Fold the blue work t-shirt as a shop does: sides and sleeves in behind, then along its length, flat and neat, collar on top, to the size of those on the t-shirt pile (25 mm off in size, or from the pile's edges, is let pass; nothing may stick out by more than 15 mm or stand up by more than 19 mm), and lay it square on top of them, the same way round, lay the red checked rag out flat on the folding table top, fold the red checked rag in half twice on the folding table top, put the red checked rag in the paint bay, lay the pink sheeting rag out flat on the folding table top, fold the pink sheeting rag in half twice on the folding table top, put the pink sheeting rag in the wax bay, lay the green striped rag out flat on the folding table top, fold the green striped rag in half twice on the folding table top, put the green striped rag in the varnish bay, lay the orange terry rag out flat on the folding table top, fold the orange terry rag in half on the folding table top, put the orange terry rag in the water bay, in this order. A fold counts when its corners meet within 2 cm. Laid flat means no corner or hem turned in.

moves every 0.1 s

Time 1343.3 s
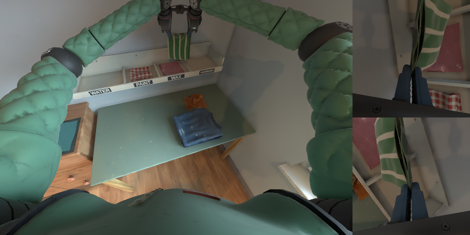C553 R519563465490583555492445583005e619534353 L490563465510583555490556418005e387553356 E500552

B511501476
B507501484
B504500491
hold
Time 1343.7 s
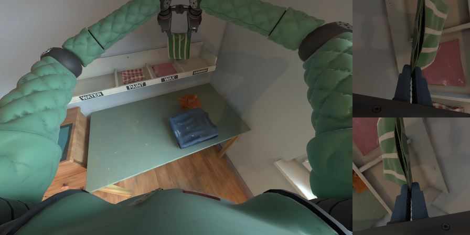C553 R518563465490583555492445583005e621533352 L489563465509583555490556418005e388553358 E500552

hold
hold
hold
hold
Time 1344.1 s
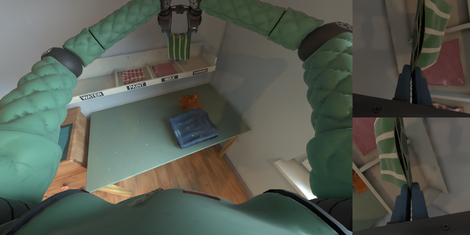C553 R519563465490583555492445583005e621534353 L490563465510583555491556418005e389553359 E500552

R500499499 L500499499
hold
hold
hold
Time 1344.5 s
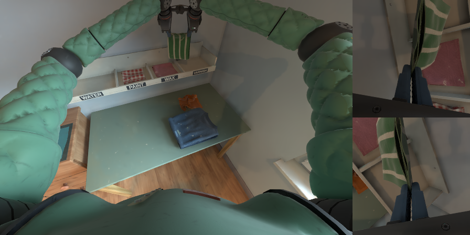C553 R519563465490583555492445583005e621534353 L490563465510583555491556418005e389553358 E500552

hold
hold
hold
R503499502501499500500 L502498501501499500500
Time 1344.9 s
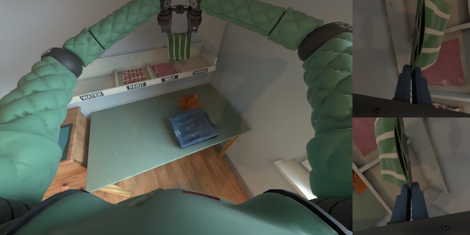C553 R519563465490583555491444583005e621534353 L490563465510583555491556418005e389553359 E500552

R506498505501498500500 L505498504501498500500
R509498509501496500500 L509498507501496500500
R511498513502495500500 L511499510502495500500
R512498515502495500500 L513499510502495500500
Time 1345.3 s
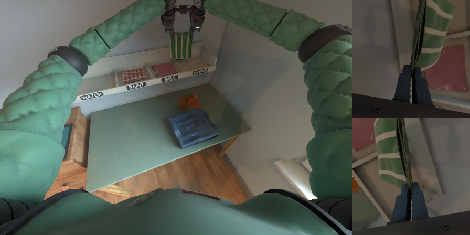C553 R523563471487582556486443581005e622535353 L494563469506582558496558419005e394553360 E500552

R512498516502495500500 L513498510502495500500
R512499517502495500500 L512497511502495500500
R512499517502495500500 L512497511502495500500
R512499518503495501500 L512497512502494500500
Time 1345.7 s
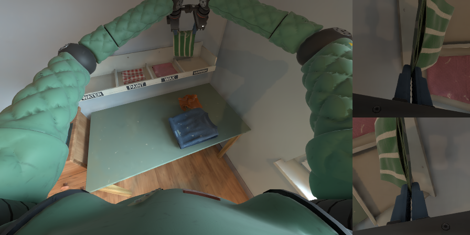C553 R528563479482581556480441578005e622537352 L500563475502580560502560420005e403551363 E500552

R511498519503495501500e488507506 L512498513502494501500
R512499521503495500500 L513499515503495501500
R512499522503495500500 L513500515503495500500
R512501522503495500500 L512501516503494500500
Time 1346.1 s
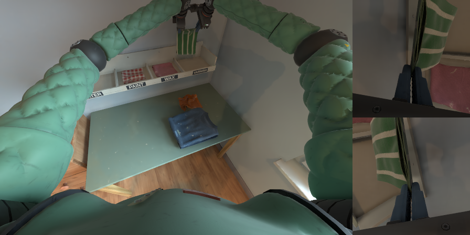C553 R534563489477578558474438574005e620538353 L506563482496578562508562422005e413549366 E500552

R511502521503495501500 L511502516503494501500
R510504520503495501500 L510503516503495501500
R509504519503495500500 L509504515503495500500e535498504
R505503517503496500500 L506504514503496500500
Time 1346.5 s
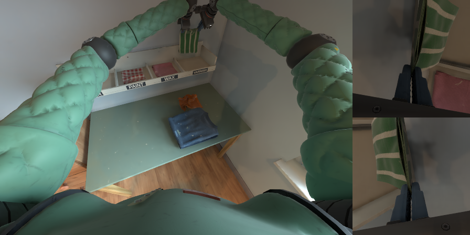C553 R539565498472576558469435570005e617542355 L511565490490576565514565426005e424548367 E500552

R502504517503497500500 L503504513503497501500
R501506516502498501500e471509512 L502507513502497501500
R502509516502498501500e470510512 L502510513502497501500
R501510514503497500500e470512512 L502510512503497501500
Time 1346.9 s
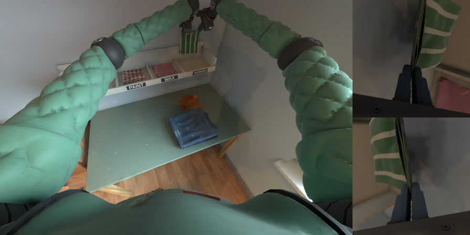C553 R540571506468574559467433566005e612545357 L513570496486574566516568428005e432548368 E500552

R500511511503498500500 L501510510503498501500
R498508508503499501500 L499508508502499500500
R497508506 L498508505502499500500
R496507504 L496508503
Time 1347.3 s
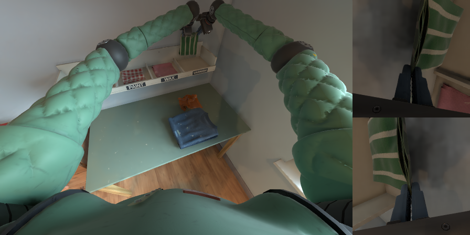C553 R540576510466572561467430564005e608548358 L512575500484571568517570431005e435550367 E500552

R496506503501500500500 L496507502501500500500
R497504502502500500500 L497505501
R498502500 L498504500501500500500
L499501499
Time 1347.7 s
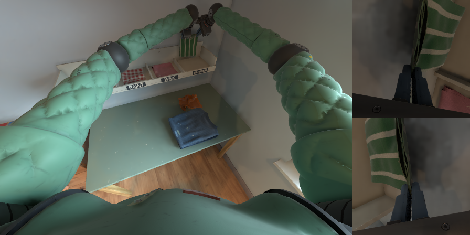C553 R539578511466571562467429563005e607550359 L512578501484571569517571431005e436552367 E500552

hold
hold
hold
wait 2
R500497498 L499498499
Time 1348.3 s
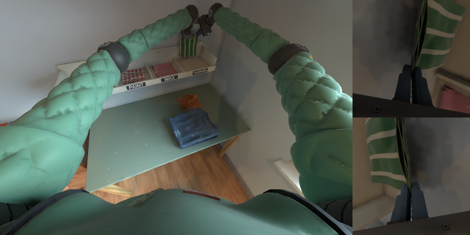C553 R539578511466571562467430563005e606550359 L512578501484571569517571431005e436552367 E500552

L500498499
R500497498
hold
hold
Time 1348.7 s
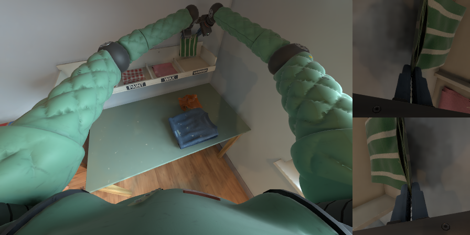C553 R539578511466571562467430563005e607550359 L512578502484571569517571431005e436552367 E500552

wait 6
R499497498
hold
hold
R498500498 L498501498
R498503498 L498504498
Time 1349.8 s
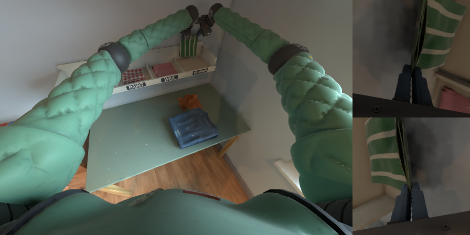C553 R539579511466571562467430563005e606551359 L512579502484571569517571431005e436552368 E500552

R497507498 L498507497499500500500
R497508497499500499500 L497508496
R497507497 L497508496
R498505496 L497507497499500499500
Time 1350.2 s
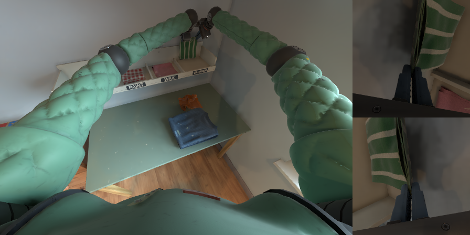C553 R539583511467572561467431564005e606552359 L511583501484571568517570431005e435554367 E500552

R499503494499500500500 L499504495
R501502491 L501502491
R503500486e495504503 L503501486499500500500
R505500482499500499500e500503500 L504501482
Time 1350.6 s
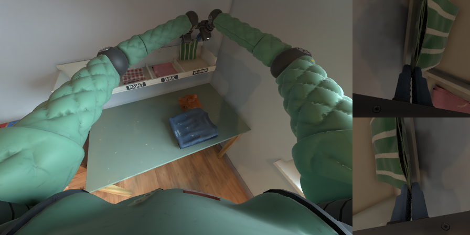C553 R540585507467573560467431565005e610553357 L513585497485573567517569429005e433556367 E500552

R506500482e499505501 L504501481499500499500
R505502483 L503502483
R504504484499500499500 L503504484499500500500
R504507484 L504506483498500500500
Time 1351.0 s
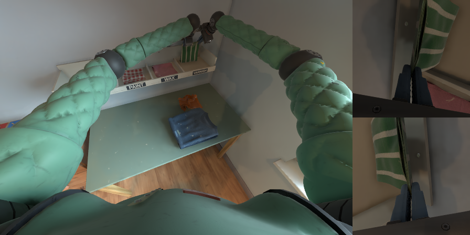C553 R542587500468574559466433566005e618554354 L515587490485573566517568429005e429559367 E500552

R504507483 L504507483
R505507484499500500500 L504507484
R505507484 L504508484499500500500
R504508485 L503508485
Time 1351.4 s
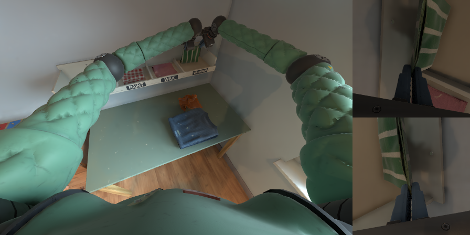C553 R545591493468575558466433566005e624556350 L517591484486574565517567428005e427562366 E500552

R504508486499499499500 L504510486499500499500e509507500
R504509486 L504511486
R504511487499500499500e499507499 L503511487
R503512487 L503512487499500500500
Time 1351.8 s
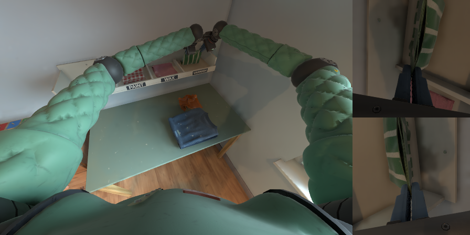C553 R547596488468576557465435567005e630558348 L519596478486575565518566427005e425565366 E500552

R503511488499500500500 L503512487
R503512487 L503512487499499500500
R502512489499500499500 L503513488
R502512490 L503513489499500499500
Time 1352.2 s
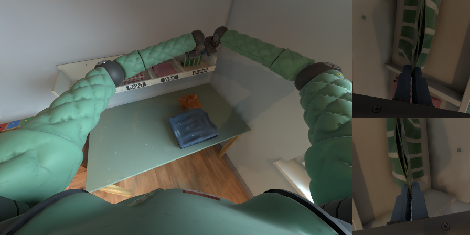C553 R548602484469577556465436568005e633560345 L521603474486576564518565426005e424568365 E500552

R501513490 L502513491
R501513490499500500500 L502512492499500500500
R501513491 L502513491499500500500
R502512493 L501513492499500499500
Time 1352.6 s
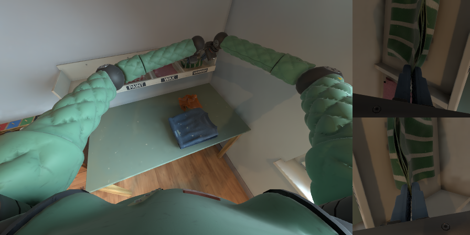C553 R549609481469577555465436569005e636563343 L523609470487577562519564425005e424572365 E500552

R501512494499500499500 L499512493
R500511495e490506506 L499510495
R500510496 L498509497499500500500
R501509496 L499509497
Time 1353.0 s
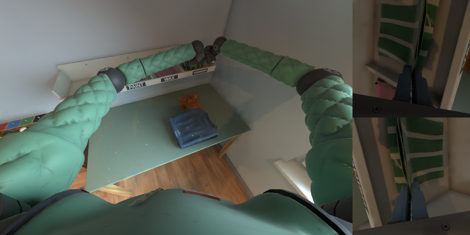C553 R550614479469578555464437569005e637565342 L523614469487578562519563425005e424576364 E500552

R501509496499500500500 L499509497
R501508497 L499509498499500500500e511504500
R500506498 L499508498
R500506498500500499500 L499506497
